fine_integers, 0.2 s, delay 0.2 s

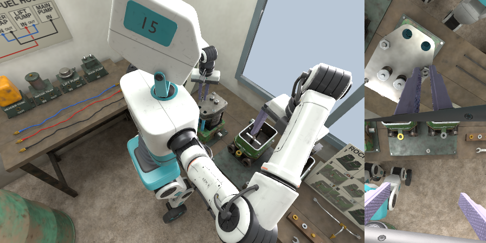R 247 -365 536, 0 0 -100, 0 -100 0, 128. L 316 81 306, 0 0 -100, -79 62 0, 16. Base. Camera -118 -462 1036, 29 51 -81, 87 -49 1
24678,-36505,53571,-31414,-3,-2,12800,31624,8069,30584,13697,-28242,-15,1622,0,0,0

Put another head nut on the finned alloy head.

24660,-36496,53580,-31416,-3,-4,12800,31703,8024,29637,13701,-28246,-3,18,-17,1,4
